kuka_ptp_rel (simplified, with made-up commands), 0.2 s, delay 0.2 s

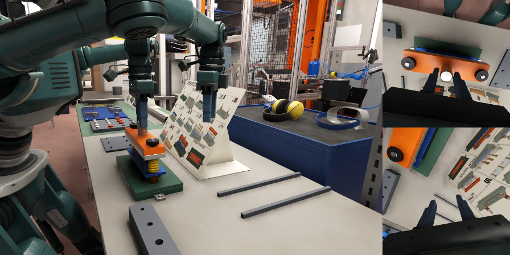R joints 108 25 -103 83 -73 86 85, 510 -105 197, 0 0 -100, 48 88 0, 46. L joints 101 10 -91 109 100 -87 -69, 328 -38 171, 1 -1 -100, -21 98 -1, 34. Torso joints 419. Base. Camera 335 -742 337, 19 95 -25, 98 -19 1

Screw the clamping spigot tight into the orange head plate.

R: PTP_REL {A1 0.10, A2 0.01, A3 0.05, A4 0.01, A5 0.06, A6 0.10, A7 0.01}
L: PTP_REL {A1 2.37, A2 -0.42, A3 -1.93, A4 -0.28, A5 1.91, A6 1.78, A7 23.08}
SET_torso({t1 -0.9})
